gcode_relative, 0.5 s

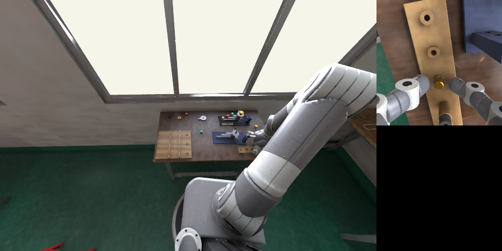R 453 -256 795, 0 0 -100, 99 -10 0, 24, tips 0 -25 176, 30 123 159, 0 22 178, -30 125 157. Base. Camera 13 164 1596, 59 6 -81, 10 -100 0

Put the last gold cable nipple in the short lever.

G91 G1 X0.1 Y-0.1 Z-0.6 A0.0 B0.0 C0.0 S13.9
M100 (thumb) 0.0 5.2 0.5
M100 (middle) 0.0 -4.9 -0.1
